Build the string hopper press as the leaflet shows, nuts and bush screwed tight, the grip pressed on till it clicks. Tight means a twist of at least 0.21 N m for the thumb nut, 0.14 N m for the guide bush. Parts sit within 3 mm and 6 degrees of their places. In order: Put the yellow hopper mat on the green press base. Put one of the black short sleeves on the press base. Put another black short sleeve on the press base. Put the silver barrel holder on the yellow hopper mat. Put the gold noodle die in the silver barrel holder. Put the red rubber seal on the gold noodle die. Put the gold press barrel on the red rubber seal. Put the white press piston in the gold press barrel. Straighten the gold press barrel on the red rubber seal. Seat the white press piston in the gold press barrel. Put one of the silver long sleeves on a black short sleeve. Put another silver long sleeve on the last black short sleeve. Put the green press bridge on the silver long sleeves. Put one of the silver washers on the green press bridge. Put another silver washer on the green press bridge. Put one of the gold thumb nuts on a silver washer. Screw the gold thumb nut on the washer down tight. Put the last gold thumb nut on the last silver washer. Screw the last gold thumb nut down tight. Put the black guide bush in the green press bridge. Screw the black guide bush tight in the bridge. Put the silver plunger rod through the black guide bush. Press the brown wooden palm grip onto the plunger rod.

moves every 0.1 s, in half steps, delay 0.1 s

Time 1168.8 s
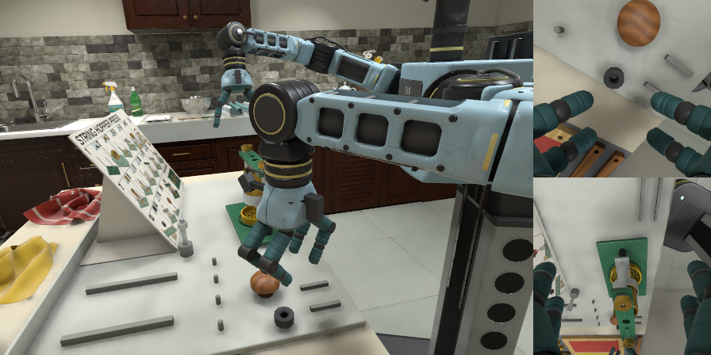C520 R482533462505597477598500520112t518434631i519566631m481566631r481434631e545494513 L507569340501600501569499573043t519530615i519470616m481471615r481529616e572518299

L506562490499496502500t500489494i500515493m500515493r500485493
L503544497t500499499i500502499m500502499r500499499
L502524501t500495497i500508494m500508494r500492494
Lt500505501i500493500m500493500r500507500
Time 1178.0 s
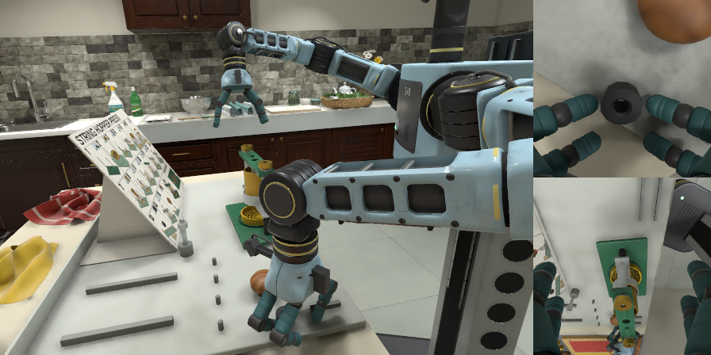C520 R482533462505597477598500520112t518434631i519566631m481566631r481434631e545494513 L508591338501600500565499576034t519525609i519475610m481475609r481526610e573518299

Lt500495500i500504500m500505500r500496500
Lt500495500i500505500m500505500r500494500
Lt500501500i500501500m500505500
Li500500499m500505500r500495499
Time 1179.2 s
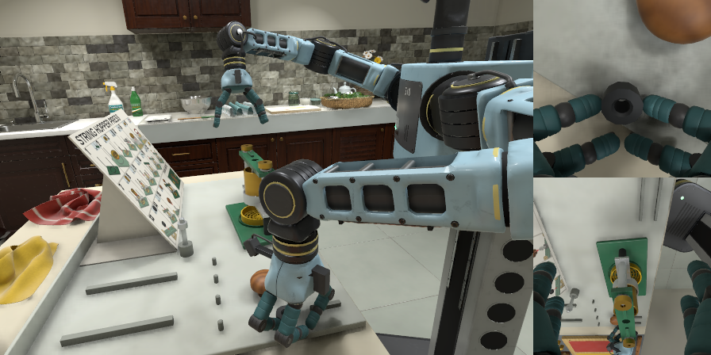C520 R482533462505597477598500520112t518434631i519566631m481566631r481434631e545494513 L508591338501600500565499576028t519522609i519478609m481491609r481509609e573518299

Lt500499499i500502499m500501499r500499499
Lt500496498i500505498m500503497r500497497
Lt500495497i500508496m500505494r500495495
hold
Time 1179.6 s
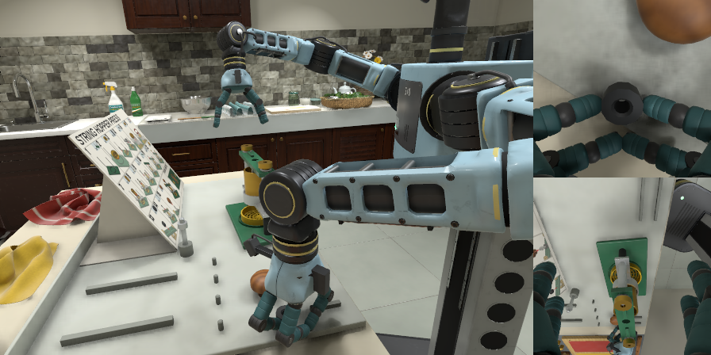C520 R482533462505597477598500520112t518434631i519566631m481566631r481434631e545494513 L508591338501600500565499576026t519521608i519479609m481494609r481507608e573518299

Lt500495498i500508496m500506496r500494496
hold
hold
L502494501
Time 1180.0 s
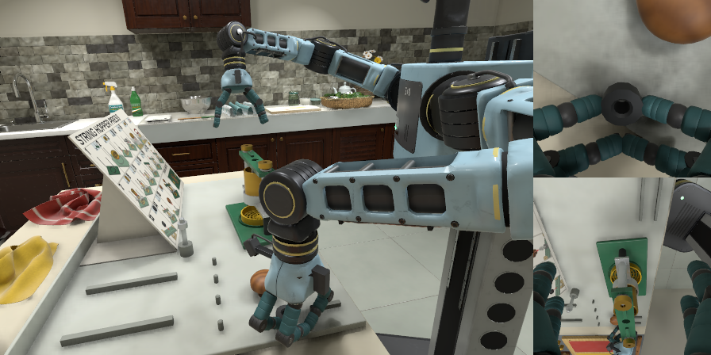C520 R482533462505597477598500520112t518434631i519566631m481566631r481434631e545494513 L508591338501600500565499576024t519520608i519479608m481494608r481506608e573518299

L502488501
L501480502
L500474500
L500474500
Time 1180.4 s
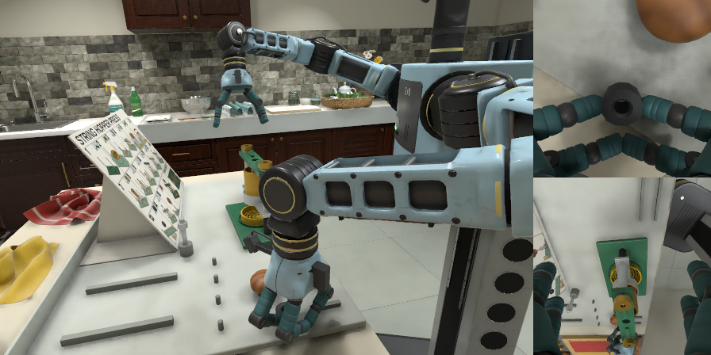C520 R482533462505597477598500520112t518434631i519566631m481566631r481434631e545494513 L508589338501600500565499576024t519520608i519479608m481495608r481506608e573518299

L502476501
L502480501
L502486501
L502492501
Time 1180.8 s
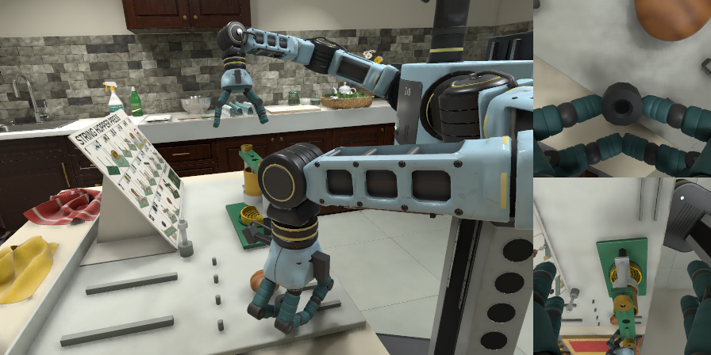C520 R482533462505597477598500520112t518434631i519566631m481566631r481434631e545494513 L508585338501600500565499576024t519520608i519479608m481495608r481506608e574518299

hold
hold
hold
L502484508500498500500
L502466514
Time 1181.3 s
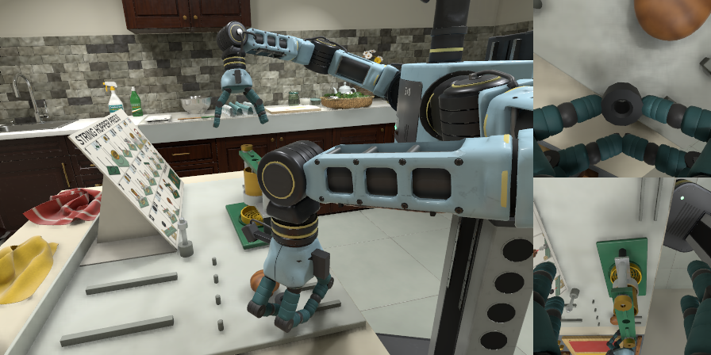C520 R482533462505597477598500520112t518434631i519566631m481566631r481434631e545494513 L508584338501600500565499576024t519520608i519479608m481495608r481506608e574518299

L499440525500494500500
L499420532500492500500
L498410538500492500500
L499406542500492500500
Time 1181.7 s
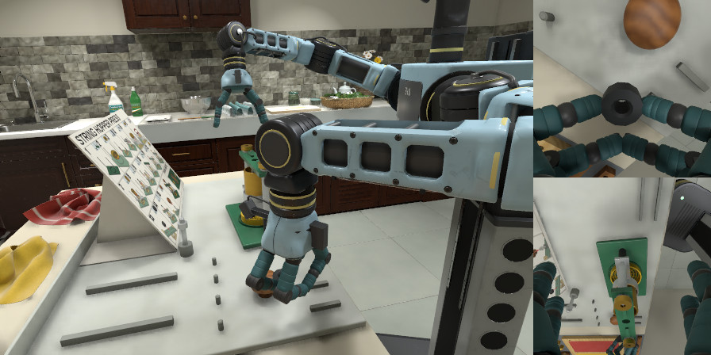C520 R482533462505597477598500520112t518434631i519566631m481566631r481434631e545494513 L508574341501600500562499578024t519520608i519479608m481495608r481506608e573518299

L498408544500492500500
L497412547500490500500
L494418554499490498500
L493426562499488498500
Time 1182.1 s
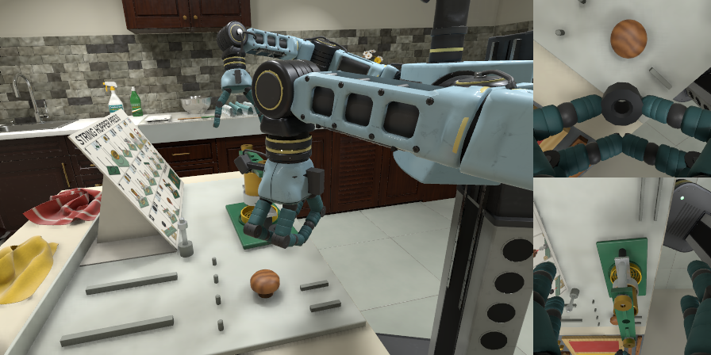C520 R482533462505597477598500520112t518434631i519566631m481566631r481434631e545494513 L507559349500600500558500581024t519520608i519479608m481495608r481506608e567518300

L492432573500488500500
L492438581500486500500
L493442585500486500500e412484543
L491444588500486500500
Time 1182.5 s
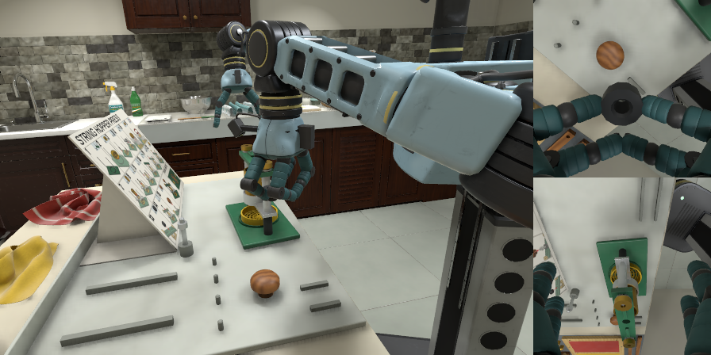C520 R482533462505597477598500520112t518434631i519566631m481566631r481434631e545494513 L505548361501600500552500585024t519520608i519479608m481495608r481506608e554517304

L491450588500486500500
L490458590500486500500
L489472594500486500500
L488484599502486499500e433470565
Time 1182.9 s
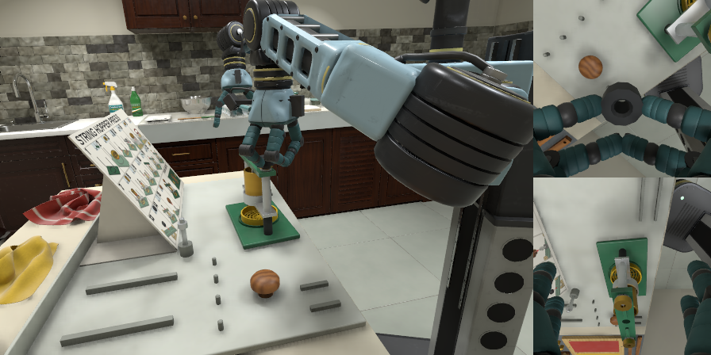C520 R482533462505597477598500520112t518434631i519566631m481566631r481434631e545494513 L503539377501600500544500590024t519520608i519480608m481495608r481506608e536513315

L489492601502486501500
L487496601502486501500e450456566
L489500601501486502500
L487502601501486502500
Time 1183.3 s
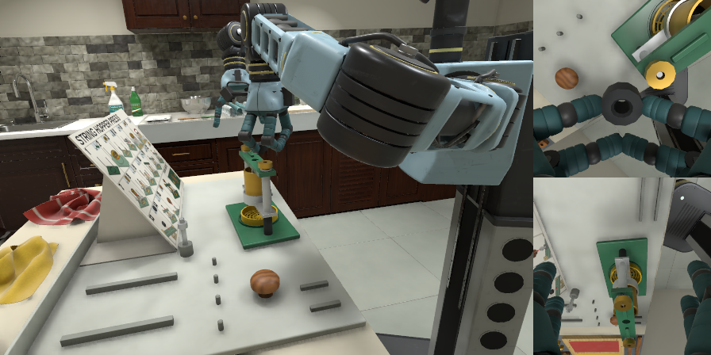C520 R482533462505597477598500520112t518434631i519566631m481566631r481434631e545494513 L500539392501600500537500593024t519520608i519479608m481495608r481506608e528509324

L489502601501486502500
L488504599502486501500
L491510592502486501500
L494518581502486501500
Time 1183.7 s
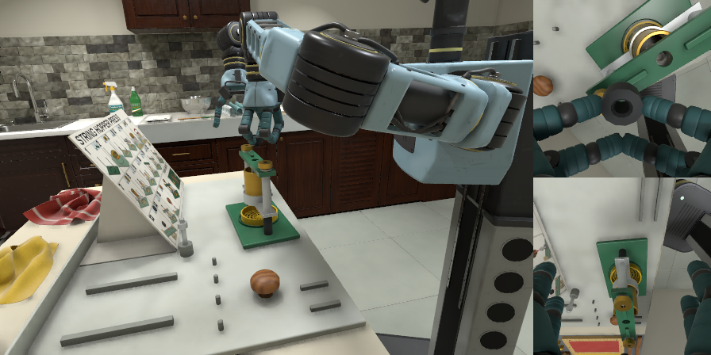C520 R482533463505597477598500520112t518434631i519566631m481566631r481434631e545494513 L498539411501600500528500596024t519520608i519480608m481495608r481506608e519504341

L496530561
L497538540e489506528
L500538521
L500534508
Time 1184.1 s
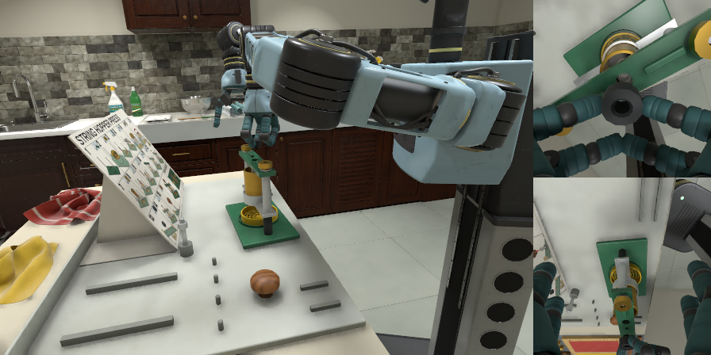C520 R482533463505597477598500520112t518434631i519566631m481566631r481434631e545494513 L497544419501600500524500597024t519520608i519480608m481495608r481506608e516505347

L502520501
L502510499
hold
hold
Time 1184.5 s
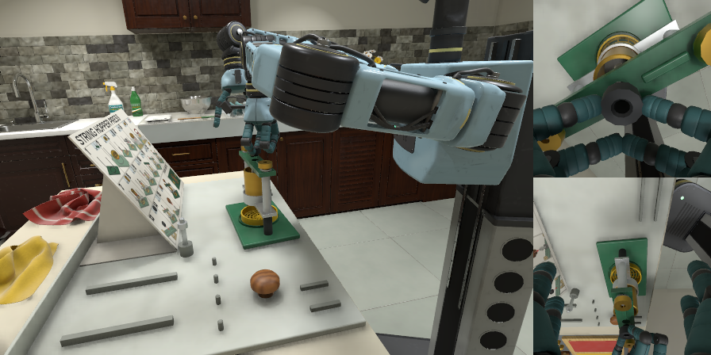C520 R482533463505597477598500520112t518434631i519566631m481566631r481434631e545494513 L497548420501600500525500597024t519520608i519480608m481495608r481506608e516506347

hold
hold
hold
L503500497
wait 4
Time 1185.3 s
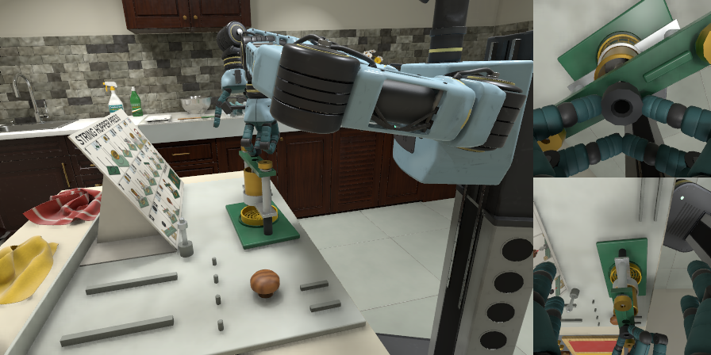C520 R482533463505597477598500520112t518434631i519566631m481566631r481434631e545494513 L497548420501600500525499597024t519520608i519480608m481495608r481506608e516506347

L502500499
L502504499
L500506500
L502508499
L502508499
L502508499
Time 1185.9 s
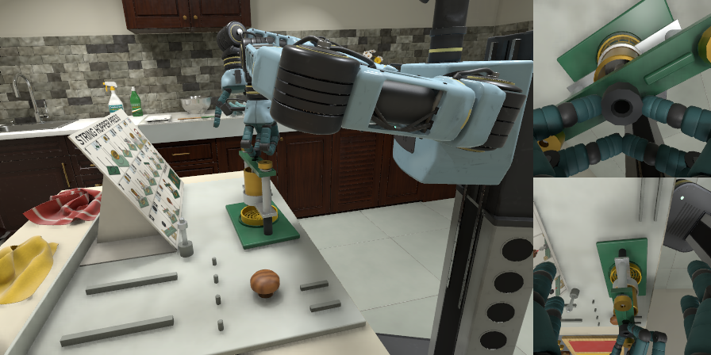C520 R482533463505597477598500520112t518434631i519566631m481566631r481434631e545494513 L497549420501600500525500597024t519520608i519480608m481495608r481506608e516506347

L502508499
L502506499
L502506499
L502508499
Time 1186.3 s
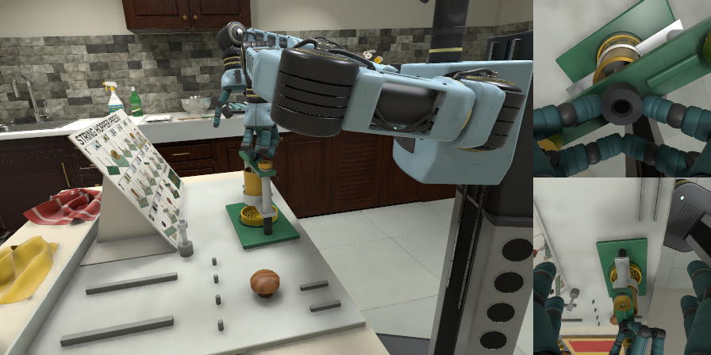C520 R482533463505597477598500520112t518434631i519566631m481566631r481434631e545494513 L497550419501600500525500597024t519520608i519480608m481495608r481506608e516507347

L502498499
hold
L502498499
hold
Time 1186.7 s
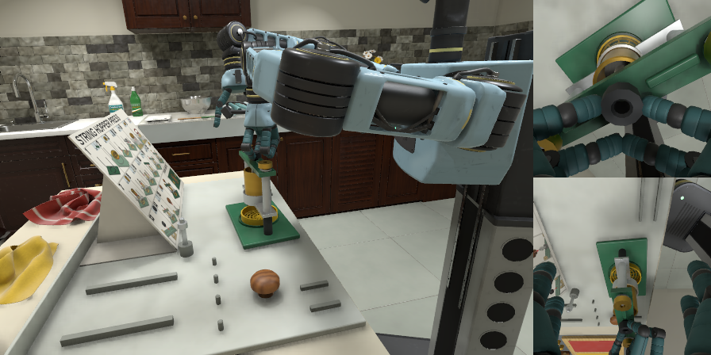C520 R482533463505597477598500520112t518434631i519566631m481566631r481434631e545494513 L497550419501600500525500597024t519520608i519480608m481495608r481506608e516507347

hold
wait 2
L501500498500508500500
L501500498500518500500
L501500496500526500500
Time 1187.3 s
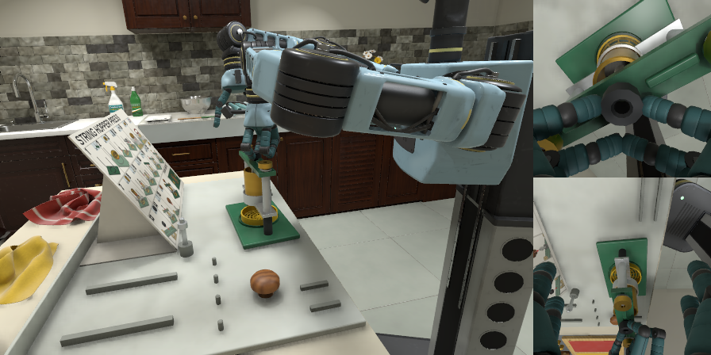C520 R482533463505597477598500520112t518434631i519566631m481566631r481434631e545494513 L496550419501600500527499596024t519520608i519480608m481495608r481506608e516507347

L501502496500530500500
L500502494500532500500
L500500494500532500500
L500500494500532500500
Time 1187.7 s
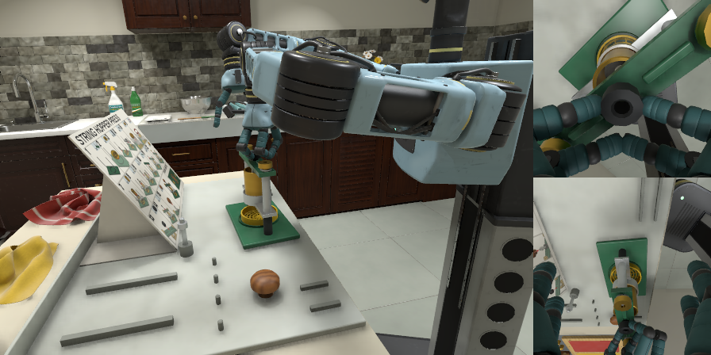C520 R482533463505597477598500520112t518434631i519566631m481566631r481434631e545494513 L496550419501600500545499589024t519520608i519480608m481495608r481506608e516508346

L501502496500532500500
L501502496500532500500
L499500496500532500500
L499500496500532500500
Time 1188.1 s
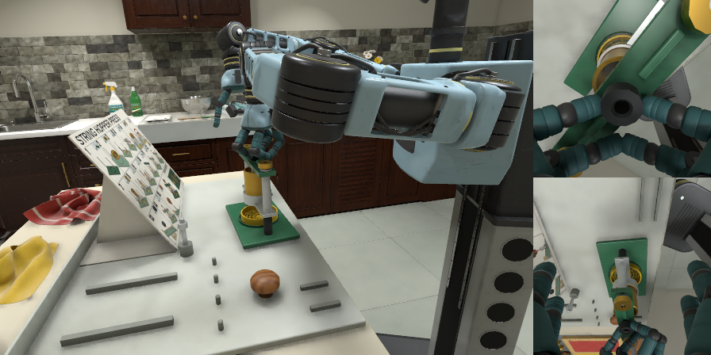C520 R482533462505597477598500520112t518434631i519566631m481566631r481434631e545494513 L496550418501600500561499579024t519520608i519480608m481495608r481506608e516509345

L499500496498530501500
L501502496498522501500
hold
L502500499500506500500
